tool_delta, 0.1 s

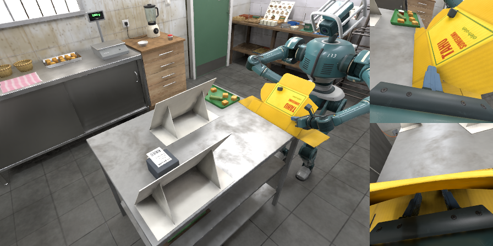R 513 796 1121, -64 58 -51, -62 0 78, 50. L 572 737 975, -25 44 86, 96 -1 29, 0. Base. Camera 1634, -4 60 80, 100 6 0

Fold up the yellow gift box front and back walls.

R492502504499497499500 L486471488508505497500 B500500500
